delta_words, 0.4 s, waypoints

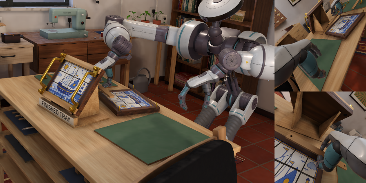R -147 633 1854, -2 100 0, -89 -2 -45, 11, tips 24 34 133, 27 76 135, 8 55 81. L 294 572 1539, 0 100 0, 100 0 4, 66, tips 21 -15 153, 30 -101 155, 5 -101 154. Base. Camera 693, 2 32 95, 100 -8 0

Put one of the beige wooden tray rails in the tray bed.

R right 31 near 51 cw 1 tipleft 1 close 3t500501500i501496499m500500500 L right 0 tipaway 0t500500500i500500500m500501500 B500500500
